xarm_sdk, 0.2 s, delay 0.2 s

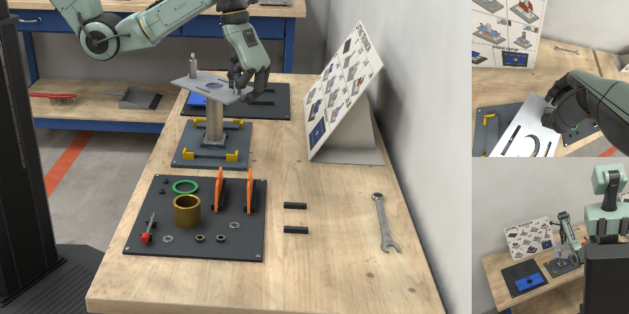R 621 195 1036, -36 7 -93, 90 -21 -37, 30, tips 19 31 148, 30 80 150, 8 81 149, -13 52 68. Base. Camera 1240 -871 1512, -45 76 -47, 86 51 1
arm.set_servo_cartesian([621.5, 195.4, 1036.0, -158.3, 1.1, 77.2])
arm.set_gripper_position(221)
arm.move_thumb(19.2, 31.4, 147.5)
arm.move_index(30.3, 80.1, 149.7)
arm.move_middle(8.4, 80.8, 149.5)
arm.move_ring(-13.3, 52.0, 67.6)
base.move(0.0, 0.0, 0.0)

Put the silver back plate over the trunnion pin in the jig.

arm.set_servo_cartesian([615.9, 196.5, 1032.7, -155.6, 1.0, 74.6])
arm.set_gripper_position(113)
arm.move_thumb(20.0, 55.3, 140.6)
arm.move_index(28.4, 63.1, 144.6)
arm.move_middle(7.3, 63.1, 142.5)
arm.move_ring(-13.3, 52.1, 67.6)
